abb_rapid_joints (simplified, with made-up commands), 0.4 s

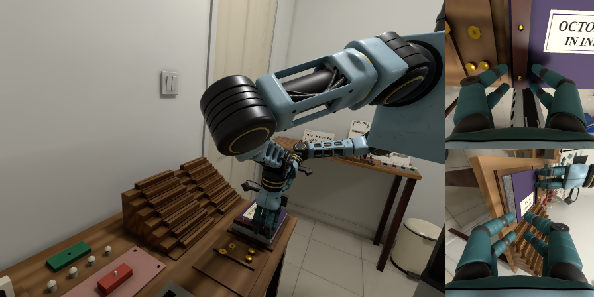R joints 33 24 -59 71 107 -63 -93, 407 32 90, -25 85 -47, -13 45 88, 12, tips 18 -14 131, 19 14 131, -19 14 131, -19 -14 131. L joints 40 70 -89 130 -135 67 4, 266 240 54, 0 0 -100, 43 -90 0, 36, tips 19 26 131, 19 -26 131, -19 -26 131, -19 26 131. Torso joints 813. Base. Camera -101 684 454, 78 -56 -28, -56 -83 8
T_ROB_R: MoveAbsJ [33.0,23.8,-58.9,71.4,107.2,-62.9,-92.8], v10, fine, tool0;
T_ROB_R: g_MoveTo 12.1;
T_ROB_R: Set_thumb [18.4,-14.2,131.1];
T_ROB_R: Set_index [18.6,14.1,131.1];
T_ROB_R: Set_middle [-18.6,14.1,130.8];
T_ROB_R: Set_ring [-18.6,-13.9,131.0];
T_ROB_L: MoveAbsJ [40.2,70.4,-89.5,129.6,-135.0,67.5,4.3], v10, fine, tool0;
T_ROB_L: g_MoveTo 35.5;
T_ROB_L: Set_thumb [18.9,25.9,131.1];
T_ROB_L: Set_index [18.6,-25.8,130.7];
T_ROB_L: Set_middle [-18.6,-25.9,130.8];
T_ROB_L: Set_ring [-18.6,26.2,130.7];
Set_torso [813.0];
Set_base [0.0,0.0,0.0];

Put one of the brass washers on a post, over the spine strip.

T_ROB_R: g_MoveTo 12.4;
T_ROB_R: Set_thumb [18.4,-14.1,131.2];
T_ROB_R: Set_index [18.6,14.4,131.2];
T_ROB_R: Set_middle [-18.6,14.5,130.9];
T_ROB_R: Set_ring [-18.6,-14.3,131.1];
T_ROB_L: MoveAbsJ [41.4,72.1,-88.3,132.8,-133.1,69.6,4.3], v40, fine, tool0;
T_ROB_L: g_MoveTo 35.6;
T_ROB_L: Set_thumb [18.9,25.8,131.2];
T_ROB_L: Set_index [18.6,-25.9,130.6];
T_ROB_L: Set_middle [-18.6,-26.1,130.7];
T_ROB_L: Set_ring [-18.6,26.3,130.6];
